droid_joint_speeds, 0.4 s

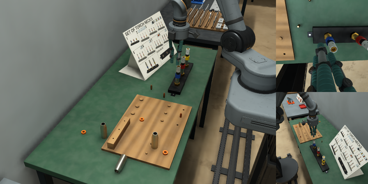R joints 47 -20 24 122 -10 39 -80, 440 -258 190, 1 0 -100, 68 -74 0, 23. Torso joints 873. Base. Camera 168 997 892, 29 -76 -58, -93 -36 0

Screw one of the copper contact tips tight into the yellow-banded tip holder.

[-0.28, -0.10, 0.67, 0.20, 0.28, -1.02, 0.63, 0.82, 0.000, 0.000, 0.000, 0.000]
